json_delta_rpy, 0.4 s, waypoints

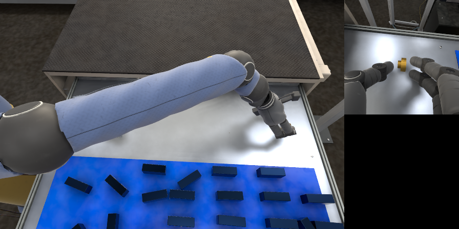R 1151 301 38, 64 13 -76, 19 -98 0, 31, tips 0 -28 176, 15 26 178, -15 27 178. Base. Camera 848 -98 670, -12 49 -86, 98 20 -3

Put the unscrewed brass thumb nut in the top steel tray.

{"arm": {"position": {"x": 6.6, "y": 1.7, "z": -7.0}, "rotation": {"roll": 0.0, "pitch": -0.5, "yaw": -0.2}, "grip": 0.22, "thumb": {"thumb_x": 0.0, "thumb_y": -0.4, "thumb_z": 0.1}, "index": {"index_x": 0.0, "index_y": 0.4, "index_z": 0.2}, "middle": {"middle_x": 0.0, "middle_y": -0.1, "middle_z": 0.1}}}
